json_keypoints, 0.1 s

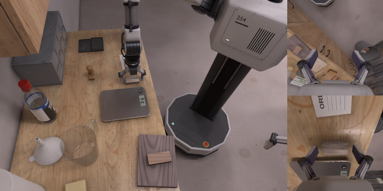R 445 -382 15, 0 0 -100, -71 70 0, 96. L 564 247 255, 0 0 -100, 0 100 0, 96. Camera 940 -10 764, -49 -29 -82, -58 82 5
{"right": {"points": [445.3, -381.2, 135.1, 486.4, -422.3, 15.2, 403.7, -341.0, 15.0]}, "left": {"points": [563.8, 246.8, 375.4, 563.5, 305.1, 255.5, 563.6, 189.1, 255.3]}}

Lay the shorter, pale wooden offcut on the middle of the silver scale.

{"right": {"points": [444.8, -381.3, 135.1, 473.2, -409.7, 15.2, 416.2, -353.7, 15.0]}, "left": {"points": [563.9, 247.1, 375.3, 563.7, 305.2, 255.3, 563.8, 189.2, 255.2]}}
